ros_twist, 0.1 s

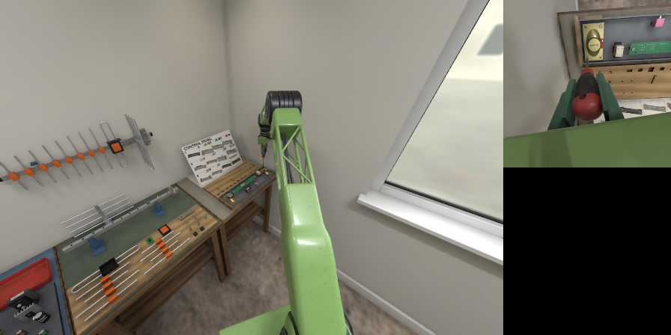R 1032 -218 157, 0 0 -100, -70 71 0, 32. Base. Camera 25 170 760, 79 -23 -56, -28 -96 0

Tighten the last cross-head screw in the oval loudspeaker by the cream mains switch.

twist: {linear: {x: 0.000, y: -0.001, z: 0.010}, angular: {x: 0.00, y: 0.00, z: 0.00}}
gripper: {position: 0.001}
cmd_vel: {linear: {x: 0.000, y: 0.000}, angular: {z: 0.00}}
